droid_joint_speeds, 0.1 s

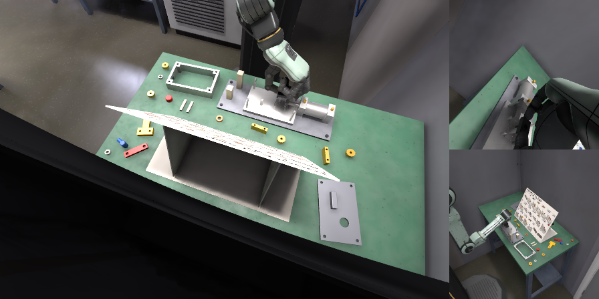R joints -6 -3 113 35 -88 -78, 476 161 877, 24 1 -97, 8 100 3, 13, tips 22 33 129, 23 78 130, 8 53 82, -13 50 72. Torso joints 713. Base. Camera 918 136 1405, -37 -14 -92, -33 94 -1

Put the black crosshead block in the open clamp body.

[0.02, -0.01, -0.06, 0.01, 0.05, -0.06, 0.91, 0.000, 0.000, 0.000, 0.000, 0.000, 0.000, 0.000, 0.000, 0.000, 0.000, 0.000, 0.000, 0.000, 0.000, 0.000, 0.00]
